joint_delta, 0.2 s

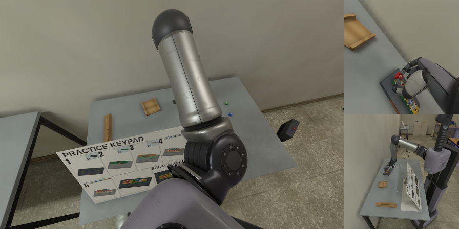R joints 123 23 -38 118 -32 40 34, 356 -440 63, 0 0 -100, 83 -55 0, 6, tips 14 25 91, 15 51 92, 6 37 53, -8 36 46. Torso joints 840. Base. Head -50 60. Camera 94 -53 676, 33 -38 -86, -76 -65 0

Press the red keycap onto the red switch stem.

R467532501445583444544494t501505498i501496498m500500500r500500500 B500500500
